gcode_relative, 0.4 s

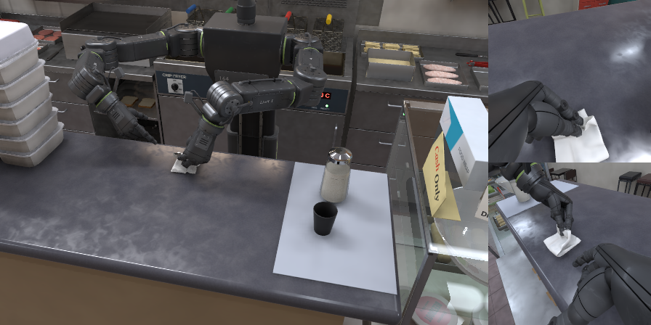R 554 -167 1265, -54 49 -69, 80 56 -23, 61, tips 12 -11 103, 12 89 103, 5 37 62, -8 33 56, -18 33 50. L 636 -41 1245, -35 -54 -76, -91 0 41, 0, tips 12 -34 106, 22 -41 105, 6 -44 107, -8 -35 48, -18 -35 44. Camera 1473 297 1900, -78 -17 -60, -21 98 1

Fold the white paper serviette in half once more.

T1 G91 G1 X0.0 Y0.0 Z0.0 A0.0 B0.0 C0.0 S61.4
T2 G91 G1 X2.7 Y-0.5 Z-3.9 A-0.2 B1.9 C-0.1 S0.3
